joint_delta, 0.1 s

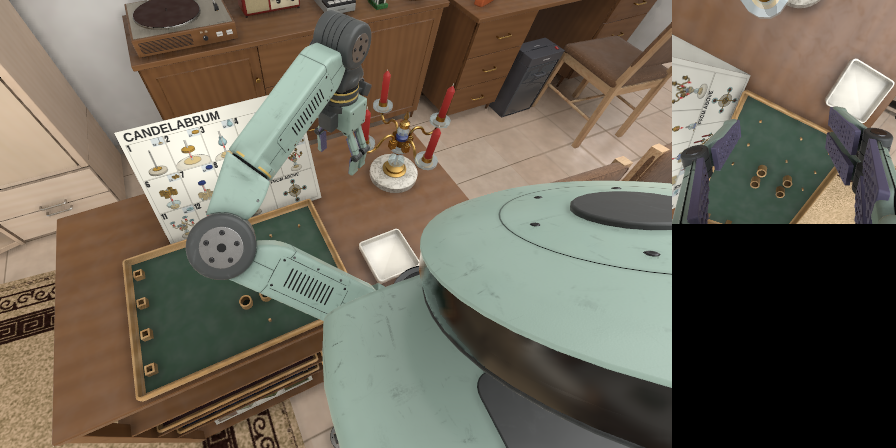R joints -63 113 55 106 56 113 1, 600 19 247, 0 -1 -100, -85 -53 0, 83. Torso joints 615. Base. Camera 112 205 763, 52 -19 -83, -33 -94 2

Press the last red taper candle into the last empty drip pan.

R461502518474520502574502 B500500500
